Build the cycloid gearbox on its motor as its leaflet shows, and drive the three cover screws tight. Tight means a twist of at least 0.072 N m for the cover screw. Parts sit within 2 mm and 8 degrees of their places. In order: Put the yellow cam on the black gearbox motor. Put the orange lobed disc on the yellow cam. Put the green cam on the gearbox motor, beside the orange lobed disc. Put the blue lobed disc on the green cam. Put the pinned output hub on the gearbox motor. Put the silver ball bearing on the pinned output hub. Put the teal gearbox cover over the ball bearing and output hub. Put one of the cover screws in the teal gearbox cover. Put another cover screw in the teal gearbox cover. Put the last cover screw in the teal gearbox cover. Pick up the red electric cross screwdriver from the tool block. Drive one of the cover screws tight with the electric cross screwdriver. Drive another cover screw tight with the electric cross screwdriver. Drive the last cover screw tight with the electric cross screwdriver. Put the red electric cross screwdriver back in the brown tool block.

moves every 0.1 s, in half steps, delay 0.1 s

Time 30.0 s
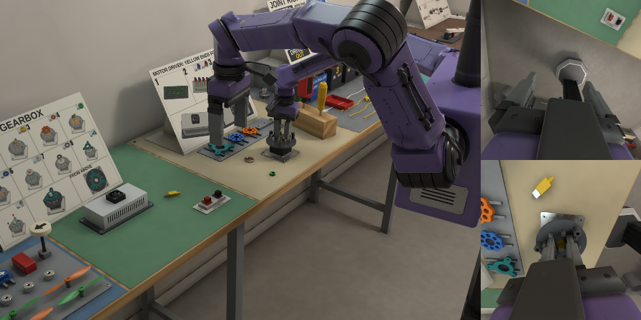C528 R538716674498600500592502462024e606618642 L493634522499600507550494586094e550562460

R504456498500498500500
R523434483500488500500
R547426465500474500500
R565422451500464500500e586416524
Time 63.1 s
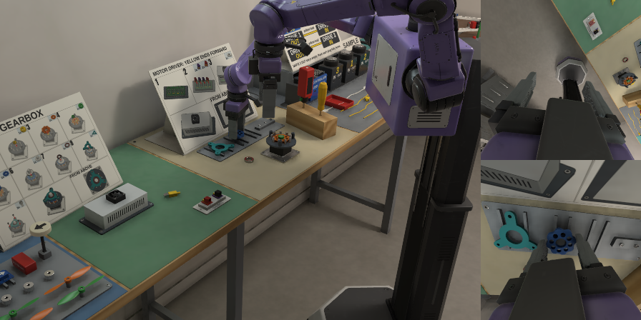C528 R499719691499600498537502593058e557611729 L514634557495600506498494600094e596562533

hold
R500492500
hold
hold
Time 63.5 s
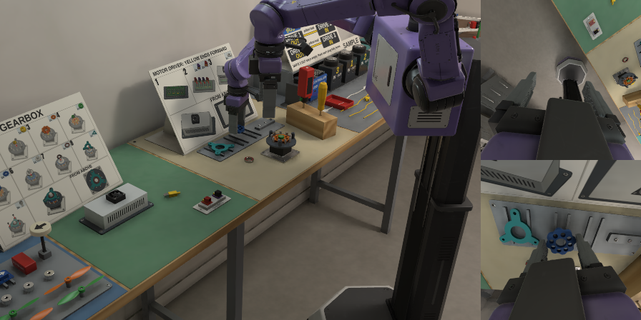C528 R499716691500600498537502593058e558610729 L514634557495600506498494600094e596562533

hold
R514484491500504500500
R531468481500508500500
R556448466500514500500e527456517
R578436457500518500500e535446520
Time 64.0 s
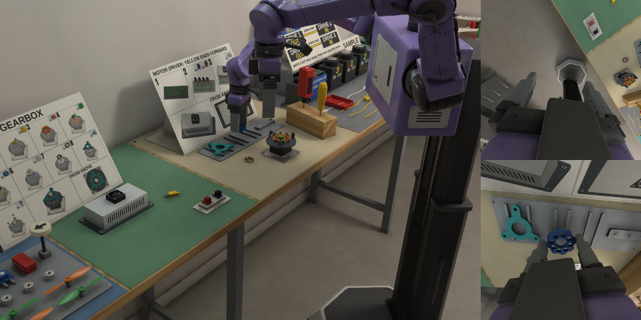C528 R504711688499600498541502591058e559606730 L514634557495600506498494600094e596562533

R594432446500522500500e539440518
R607438443500524498500e538440512
R613458437500524498500e528446501
R617480435500524498500e516456491
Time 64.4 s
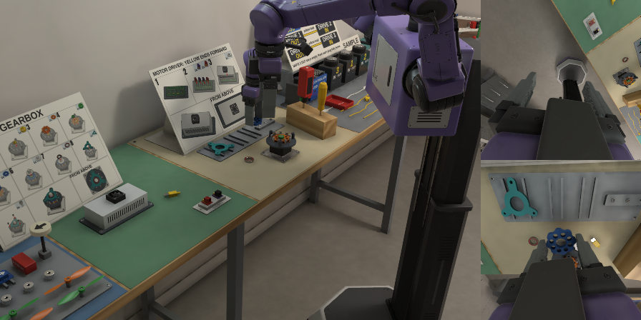C528 R520702680498600498552503585058e565597733 L515634557495600506498494600094e596562533

R609508441500522498500e499468478
R594528448500520498500e485482471
R570538461500516498500e479496475
R549538474500512498500e479504477
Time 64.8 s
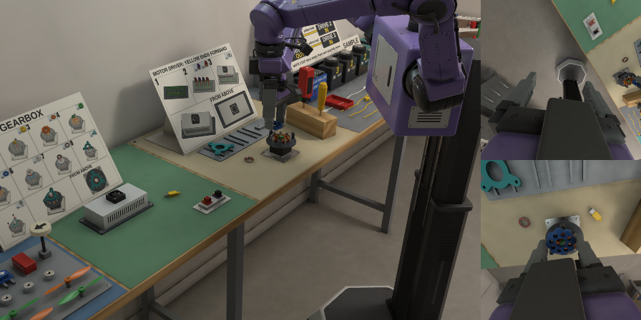C528 R533705672499600499560502580058e564593729 L515634557495600506498494600094e596562533

R527528485
R514520495
R504510498
hold
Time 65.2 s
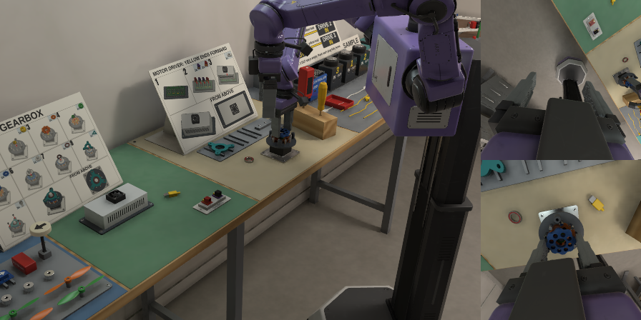C528 R536709671499600499563501578058e562594727 L514634557495600506498494600094e596563533

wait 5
R500500498
hold
R500504498
R500508498
